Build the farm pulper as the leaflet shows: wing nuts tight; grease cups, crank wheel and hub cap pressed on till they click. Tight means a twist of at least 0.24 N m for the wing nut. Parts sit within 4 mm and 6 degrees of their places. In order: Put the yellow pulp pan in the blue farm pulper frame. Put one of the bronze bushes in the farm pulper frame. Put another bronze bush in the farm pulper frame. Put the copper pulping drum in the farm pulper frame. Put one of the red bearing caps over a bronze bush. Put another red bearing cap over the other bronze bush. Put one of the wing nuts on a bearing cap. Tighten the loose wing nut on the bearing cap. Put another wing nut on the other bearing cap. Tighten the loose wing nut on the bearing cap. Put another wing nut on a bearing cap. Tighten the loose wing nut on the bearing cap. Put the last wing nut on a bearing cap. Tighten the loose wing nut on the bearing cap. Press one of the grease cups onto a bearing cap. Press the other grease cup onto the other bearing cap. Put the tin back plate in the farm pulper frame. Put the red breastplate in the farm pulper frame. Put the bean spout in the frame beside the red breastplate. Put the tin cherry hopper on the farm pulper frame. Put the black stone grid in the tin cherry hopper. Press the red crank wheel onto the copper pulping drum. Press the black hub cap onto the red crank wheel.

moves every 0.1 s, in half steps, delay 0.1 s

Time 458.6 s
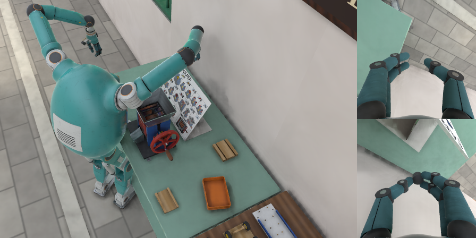C551 R531832640487598517412481544014t500485645i512518646m488514647e518763560 L376853673500600500423500564030t500524645i512478646m488477646e314763645

R489446475499538546500
R484452471495536546500e526522461
R483462464493536545500e535536452
R486468459490534546500e534540449
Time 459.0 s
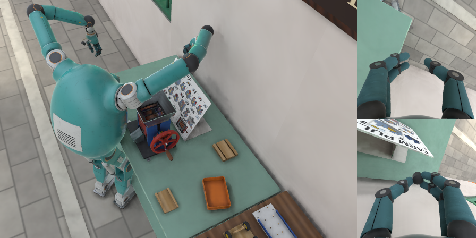C551 R528821634461589523438456565014t500485645i512518646m488514647e523765552 L376853673500600500423500564030t500524645i512478646m488477646e314763645

R487470457489532548500e529540450
R483478455487530549500e527544449
R483482451482528549500e526546448
R483490451481526548500e523550449
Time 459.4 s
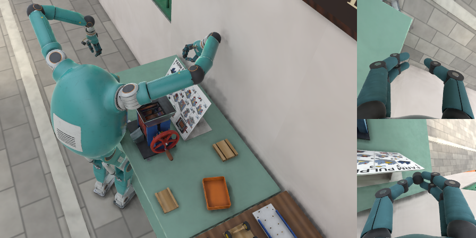C551 R523815624438573528474447580013t500485645i512518646m488514647e530774540 L376853673500600500423500564030t500524645i512478646m488477646e314763645

R485496451480524550500e518550449
R483498451478522549500e514548449
R479500449475518550500e511550450
R476498445473516549500e509548447
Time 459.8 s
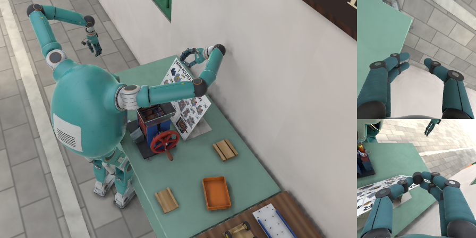C551 R519813614420552531507457590013t500485645i512518646m488514647e534784529 L376853673500600500423500564030t500524645i512478646m488477646e314763645

R474500446472514549500e506550443
R466498450472510547500e503564449
R460504458472506547500e498584455
R458508472475504541500e495584467
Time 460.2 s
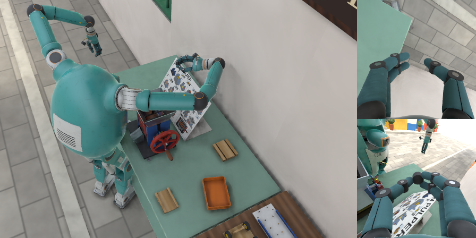C551 R512813603409528531527482595013t500485645i512518646m488514647e535796517 L376853673500600500423500564030t500524645i512478646m488477646e314763645

R456516485478502534500e493574477
R469512495488502521500e494546489
R487502499e496516494
R498500499499500502500
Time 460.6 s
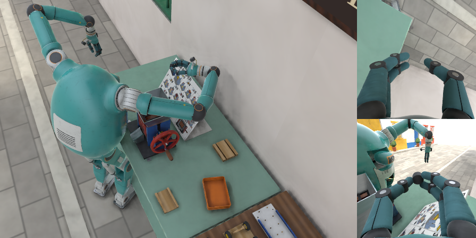C551 R504814600406512531531500595013t500485645i512518646m488514647e534810511 L376852673500600500424500564030t500524645i512478646m488477646e314763645

hold
hold
B499500495
B498499485
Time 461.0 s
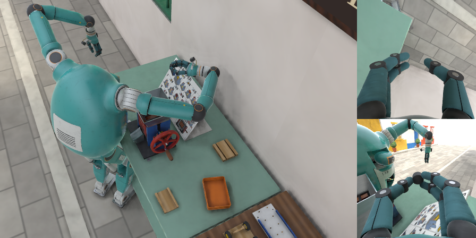C551 R504814600406512531531500595013t500485645i512518646m488514647e534810511 L376853673500600500424500564030t500524645i512478646m488477646e314763645

B496498473
B493497462
B491496453
B490496444
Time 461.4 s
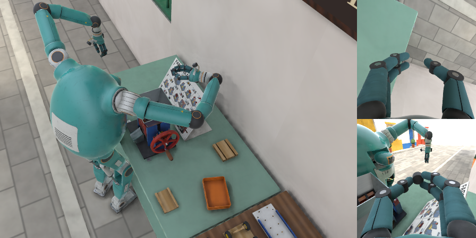C551 R509814588409512539540500592013t500485645i512518646m488514647e531810500 L388853672500600499430500571030t500524645i512478646m488477646e322763649

B489496435
B488495429
B487495425
B486495422
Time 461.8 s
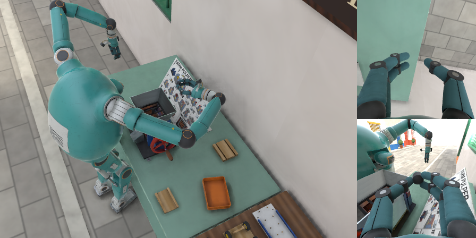C551 R515814560418512556557500582013t500485645i512518646m488514647e520810471 L412853667500600499445500583030t500524645i512478646m488477646e342763656

B486495420
B487495421
B487495425
B488495428
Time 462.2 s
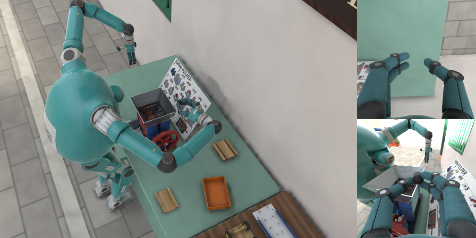C551 R514814525434512574575500566013t500485645i512518646m488514647e498810438 L440853653500600500466500594030t500524645i512478646m488477646e369763660

B489495434
B490496441
B491496450
B493497460
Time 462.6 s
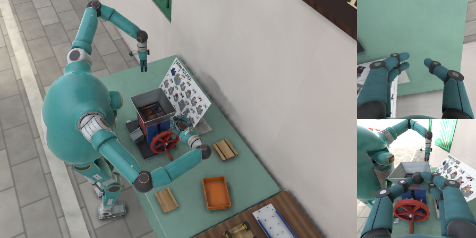C551 R508814498449512585586500551013t500485645i512518646m488514647e474810415 L459853638500600500485500599030t500524645i512478646m488477646e393763658

B495498470
B497499481
B499499492
hold
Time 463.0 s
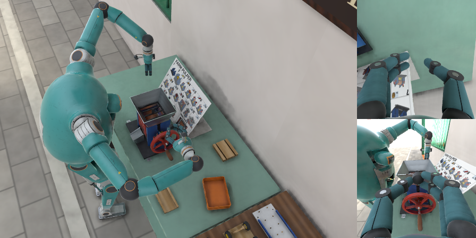C551 R503814488456512589590500544013t500485645i512518646m488514647e461810406 L467853631500600500493500600030t500524645i512478646m488477646e403763656

hold
hold
hold
R497536501e495530502
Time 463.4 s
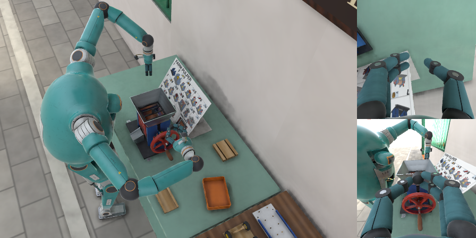C551 R504814488456512589590500544013t500485645i512518646m488514647e461810405 L467853631500600500493500600030t500524645i512478646m488477646e403763656

R494572504e490564508
R492598507e486588518
R494604513e485596528
R493614515e485592533
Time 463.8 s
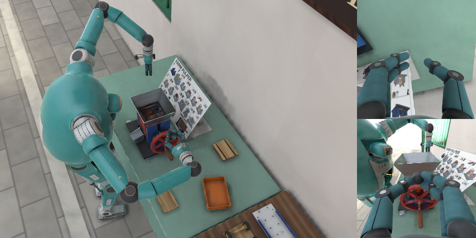C551 R502830489456512589590500544013t500485645i512518646m488514647e460822407 L467852631500600500493500600030t500524645i512478646m488477646e403763656

R495614511
R497612507
R497606507
R496590509
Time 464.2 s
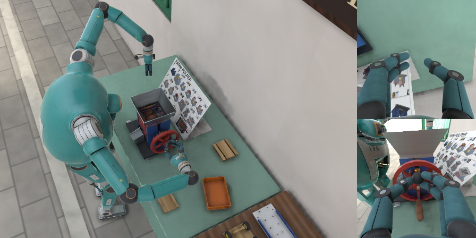C551 R502854491456512589590500544013t500485645i512518646m488514647e457838414 L467853631500600500493500600030t500524645i512478646m488477646e403763656

R498572510
R499540506
R499514502
hold
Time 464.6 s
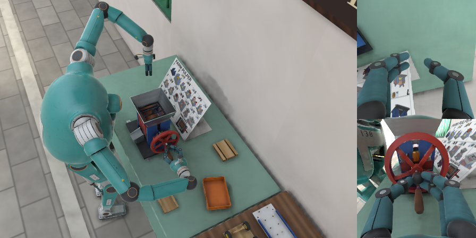C551 R501867493456512589590500544013t500485645i512518646m488514647e457844419 L467853631500600500493500600030t500524645i512478646m488477646e403763656

hold
R494502508504502502500
R488502517509504504500
R492502514
hold
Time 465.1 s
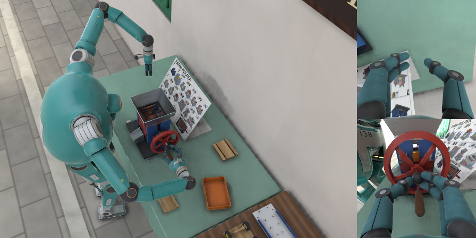C551 R500867495457509590590500543013t500485645i512518646m488514647e456846420 L467853631500600500493500600030t500524645i512478646m488477646e403763656

hold
hold
R496502505498502499500
R492502507
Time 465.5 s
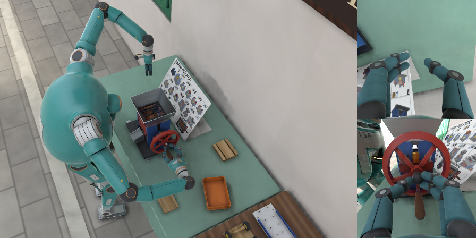C551 R500867495458508590591500542013t500485645i512518646m488514647e455847420 L467853631500600500493500600030t500524645i512478646m488477646e403763656

R494502508498502499500
R496500509
R496500509
R493500510e500496496
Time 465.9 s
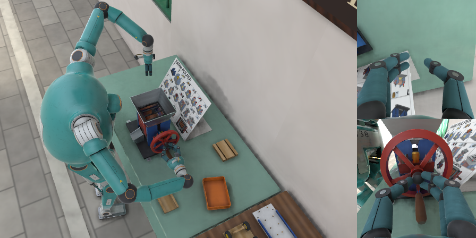C551 R498868497459509591591500541013t500485645i512518646m488514647e454847419 L467853631500600500493500600030t500524645i512478646m488477646e403763656

R492500512
R492500512
R492500512
hold
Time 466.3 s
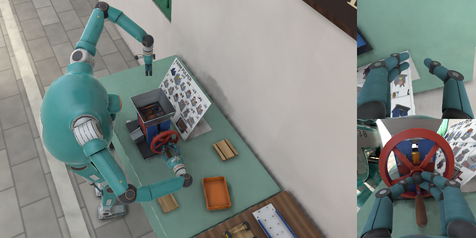C551 R498868499459509591591500541013t500486645i512518646m488514647e454847418 L467853631500600500493500600030t500524645i512478646m488477646e403763656

R493500510t500511496i500488496m500490496
hold
hold
R496500505
R499500502
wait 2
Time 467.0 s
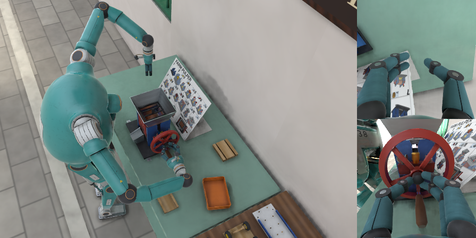C551 R498868499459509591591500541013t500486645i512518646m488514646e454847419 L467853631500600500493500600030t500524645i512478646m488477646e403763656

hold
Rt500506498i500494498m500495498
Rt500501500i500499500m500499500
Rt500498500i500502500m500502500
Rt500497500i500503500m500503500
Rt500496500i500504500m500504500
Rt500492500i500506500m500508500
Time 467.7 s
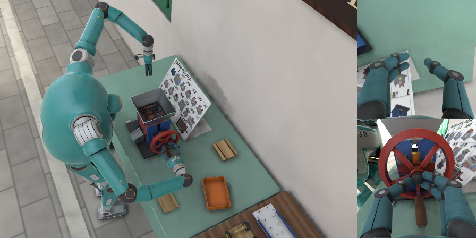C551 R498868499459509591591500541018t500483646i512521646m488516647e454847419 L467853631500600500493500600030t500524645i512478646m488477646e403763656

Ri500506500
Ri500502500
Ri500498500m500502500
hold
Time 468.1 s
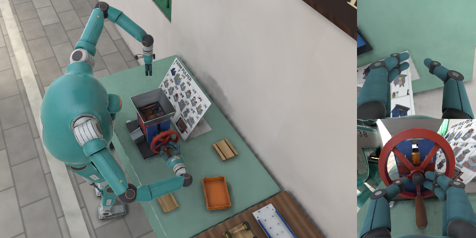C551 R498868499459509591591500541031t500476646i512525646m488523647e454847419 L467853631500600500493500600030t500524645i512478646m488477646e403763656

Ri500498500
hold
hold
R509500484
R519500473
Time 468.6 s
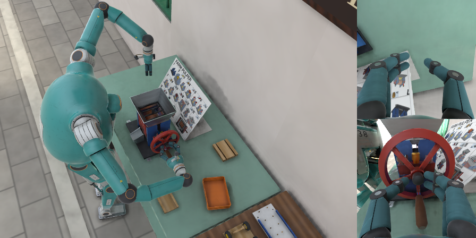C551 R498868499459509591591500541031t500476646i512523646m488523647e454847419 L467853631500600500493500600030t500524645i512478646m488477646e403763656

R537498486
R549498509
R533498519
R507500519
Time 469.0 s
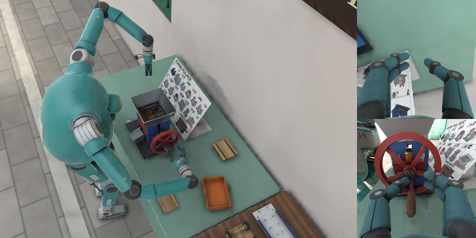C551 R506867497459509591591500541031t500476646i512523646m488523647e459846423 L467853631500600500493500600030t500524645i512478646m488477646e403763656

R493502515
R492502518
R492502523
R490502526t500499501
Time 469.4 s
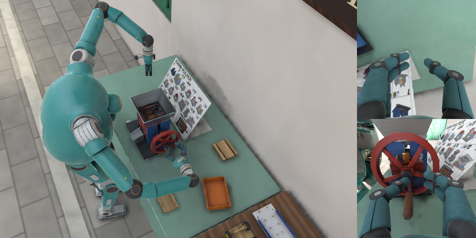C551 R506867498458509591591500542029t500477645i512523646m488523647e460846424 L467852631500600500493500600030t500524645i512478646m488477646e404763656

hold
Rt500499502
hold
hold
R500502509t500498503
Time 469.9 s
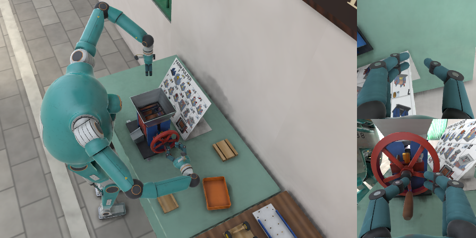C551 R506867498458509590590500543029t500477644i512523646m488523647e461846425 L467853631500600500493500600030t500524645i512478646m488477646e404763656

R507502494
R505500494
hold
Rt500501499
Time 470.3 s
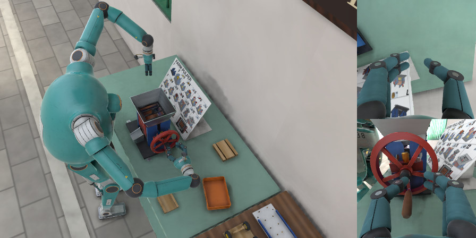C551 R507867498458509590591500542031t500475647i512523646m488523647e461846425 L466853632500600500492500600030t500524645i512478646m488477646e403763656

hold
hold
Rt500500499
R511502481t500492499i500508500m500507500
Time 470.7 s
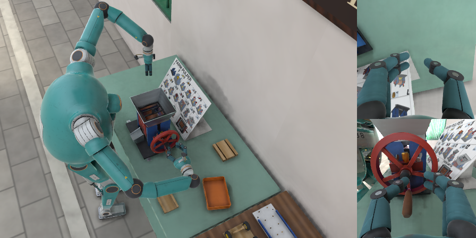C551 R507867497459509591591500541030t500476646i512523646m488523647e461846425 L467853631500600500493500600030t500524645i512478646m488477646e403763656

R532502449t500485500i500515500m500515500
R540500435t500486500
R531498441
R516500464
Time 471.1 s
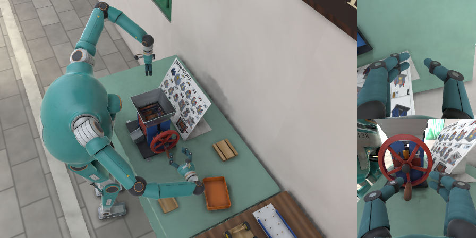C551 R513867487459509591591500541056t500463646i512536646m488535647e464843426 L467853631500600500493500600030t500524645i512478646m488477646e403763656

R507498484
hold
R500500500
hold
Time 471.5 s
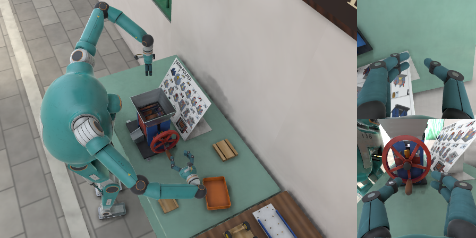C551 R514867484459509591591500541060t500461646i512538646m488538647e466841427 L467853631500600500493500600030t500524645i512478646m488477646e403763656

hold
hold
hold
hold
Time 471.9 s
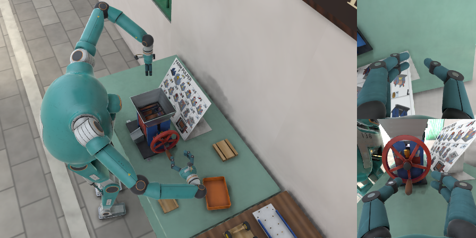C551 R514867484459509591591500541060t500461646i512538646m488538647e467841427 L467853631500600500493500600030t500524645i512478646m488477646e403763656

hold
hold
hold
hold
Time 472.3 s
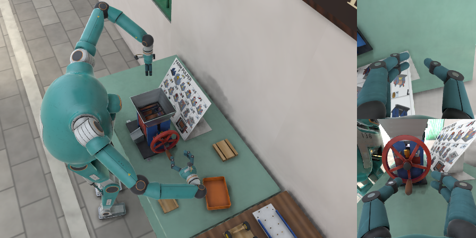C551 R514867484459509591591500541060t500461646i512538646m488538647e467841427 L467853631500600500493500600030t500524645i512478646m488477646e403763656

done
